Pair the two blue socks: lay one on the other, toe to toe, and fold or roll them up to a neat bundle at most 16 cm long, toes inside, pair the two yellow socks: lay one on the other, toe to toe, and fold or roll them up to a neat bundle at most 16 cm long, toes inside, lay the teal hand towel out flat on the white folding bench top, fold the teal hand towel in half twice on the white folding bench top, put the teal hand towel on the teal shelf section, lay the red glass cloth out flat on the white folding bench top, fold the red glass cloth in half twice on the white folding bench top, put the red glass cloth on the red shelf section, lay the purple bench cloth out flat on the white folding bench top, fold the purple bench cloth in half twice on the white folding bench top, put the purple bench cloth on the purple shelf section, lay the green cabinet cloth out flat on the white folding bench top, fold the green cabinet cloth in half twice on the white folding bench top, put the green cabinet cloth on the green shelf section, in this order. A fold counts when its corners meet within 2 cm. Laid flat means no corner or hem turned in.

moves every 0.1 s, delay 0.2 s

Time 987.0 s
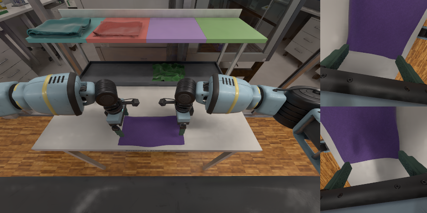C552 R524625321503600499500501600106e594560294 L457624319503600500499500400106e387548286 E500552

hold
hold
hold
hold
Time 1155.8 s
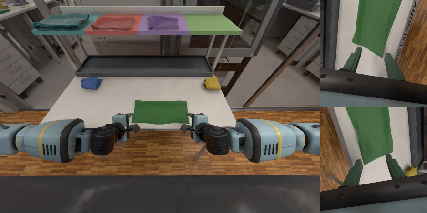C552 R535624327481564574500424566052e620568275 L465624327519565574499575434052e381569276 E500552

R490493497484503497508 L493493497484497503509
R491494497483502497500e485483518 L493494497484498503500
R492497497483502497508e485484516 L493496496484499503507
R492500497484502497500e485489514 L493500496484499503500
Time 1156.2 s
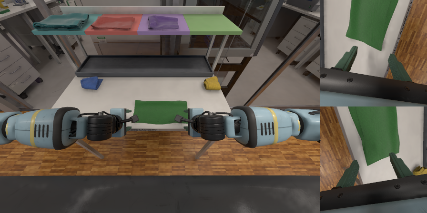C552 R531621325486580559500441580070e615563282 L463621325514580559499560420070e380562278 E500552

R492502497484502496507 L495502497484499503507
R492505497483502496500 L495505497483499503500e507489508
R492505497482501495507 L495505497482499503508e508489509
R493505498482501495500 L495505497482499503500
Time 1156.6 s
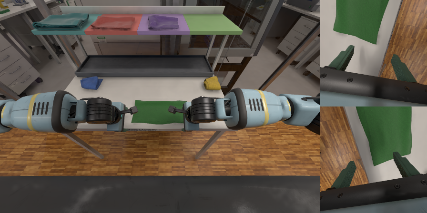C552 R528622324492592538500462592085e608558288 L460621324509592538498539408084e381556281 E500552

R494506498483501495507 L494506496482499503507
R494504498485501495500 L496503497484499502500
R495504498487501496507 L497504498486500502507
R496503498490501497500 L497503498490500502500
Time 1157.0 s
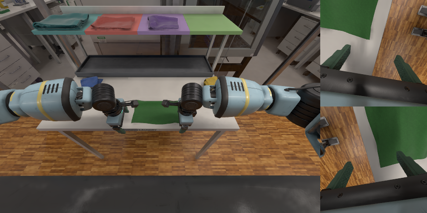C552 R525624323499599513500487599099e600556293 L457624323505599513498513401099e385553284 E500552

R497502499494500498500 L497503498494500501500
R499501500497500499500
hold
R500500500
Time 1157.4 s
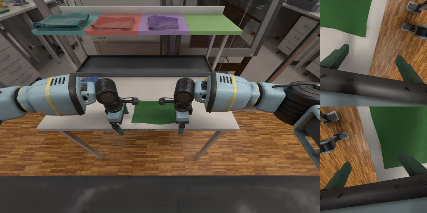C552 R523625323503600500500500600106e593557296 L456625322503600500498500400106e387553286 E500552

hold
R500500500 B501500500
B509496500
B523490500
B537484500
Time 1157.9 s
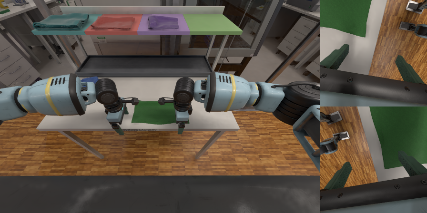C552 R523625323503600500501500600106e593557296 L456625322503600500498500400106e387553286 E500552

B545481500
L501501503 B546480500
B540483500
B527489500
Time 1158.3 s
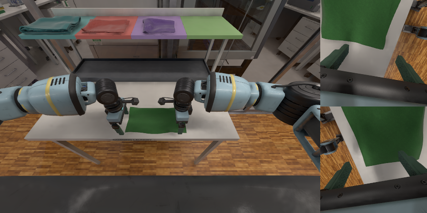C552 R523625323503600500501500600106e592557293 L456625322503600500498500400106e386553283 E500552

L499499497500500500500 B512495500
hold
hold
hold
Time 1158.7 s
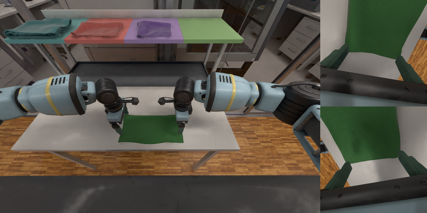C552 R523625322503600499501501600106e593557295 L456625322503600499498499400106e387553285 E500552

hold
hold
hold
hold
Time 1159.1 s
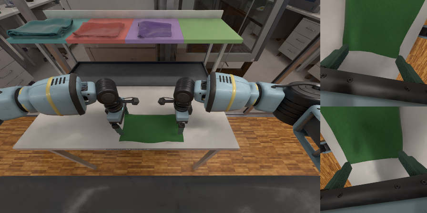C552 R523625323503600500501500600106e593557296 L456625322503600500498500400106e387553286 E500552

hold
hold
R500502500 L500502500
R500505500 L500505500
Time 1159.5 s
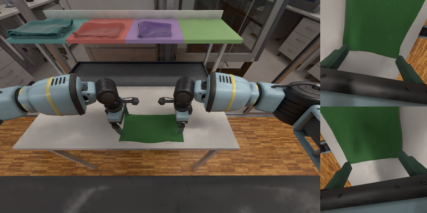C552 R523625323503600500501500600106e593557296 L456625322503600500498500400106e387553286 E500552

R500509500 L500509499
R500512500 L500512499
R500514499 L499514500
R500515499 L499515499
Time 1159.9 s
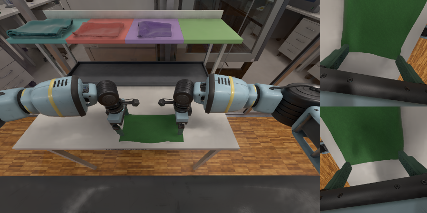C552 R523628323503600500501500600106e593558296 L456628322503600500498500400106e388554287 E500552

R500514500 L499515499500499500500
R500513500 L500513500
R501510499 L500510500
R501506499 L500506500
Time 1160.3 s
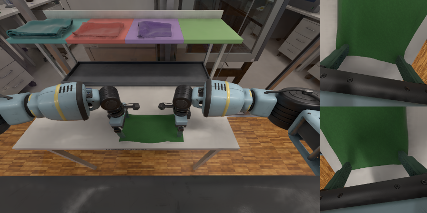C552 R523634323503600500501500600106e592562296 L456634322503600500499500400106e388557286 E500552

R500503500
L499503499
hold
hold
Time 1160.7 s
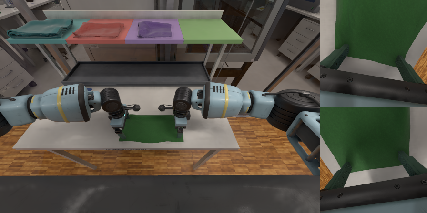C552 R523636323503600500501500600106e592563295 L456636322503600501499501400106e389559286 E500552

R500502504500498499500 L500503500498498500500
R500503508500497499500 L501504500498497500500
R500503511500496499500 L501504499498496499500
R501503512500495498500 L501504499498495499500
R501503513500495498500 L501504499498495499500
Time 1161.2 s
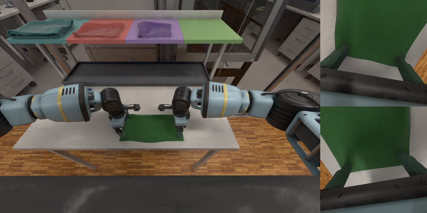C552 R523636324504600500498500600106e591563296 L456636322503600501501501400106e389559287 E500552

R501503513500494498500 L502504499498494499500
R501503514500494498500 L502504498498494499500
R501503514500494498500 L502504498499493499500
R501503515501494498500 L502503498499493499500
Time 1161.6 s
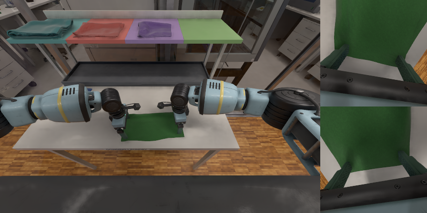C552 R523636329506600500490500600106e588563297 L457636322504600501508500400106e389560286 E500552

R501503515501493498500 L503503498499493499500
R501503515500493498500e491496504 L503503498499493498500
R501502516501493498500e490496504 L504503497499493498500e500500500
R501502517501492498500e490498503 L504503497499492499500
